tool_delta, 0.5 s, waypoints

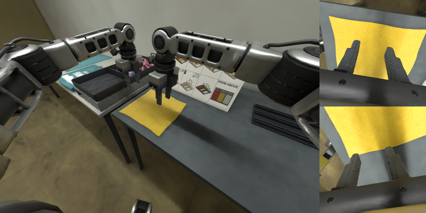R 16 273 353, 0 100 0, 66 0 75, 44. L -132 274 484, 0 100 0, 67 0 75, 44. Base. Head 12 42. Camera 1222, 0 67 74, 100 0 0

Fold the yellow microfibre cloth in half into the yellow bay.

R488539582499500489500 L488519577500499488500 E500500
